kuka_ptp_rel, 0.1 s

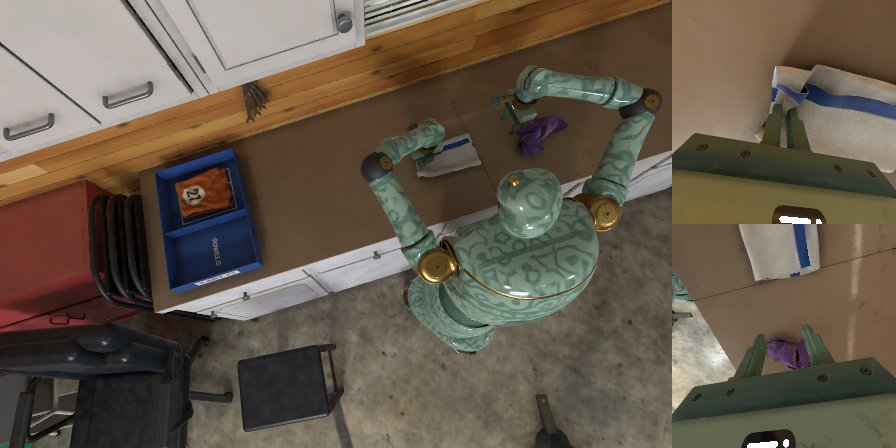R joints 129 43 -99 106 150 -115 11, 471 -192 165, 1 0 -100, 100 0 1, 50. L joints 127 17 -125 98 134 -75 88, 501 88 16, 0 2 -100, 0 -100 -2, 9. Torso joints 252. Base. Camera -65 461 1246, 33 1 -94, -28 -95 -11

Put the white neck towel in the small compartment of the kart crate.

R: PTP_REL {A1 0.03, A2 -0.03, A3 0.00, A4 0.03, A5 0.01, A6 0.01, A7 0.05}
L: PTP_REL {A1 0.22, A2 1.10, A3 0.39, A4 0.75, A5 -0.09, A6 0.38, A7 -0.36}
L: GRIP(5.0)
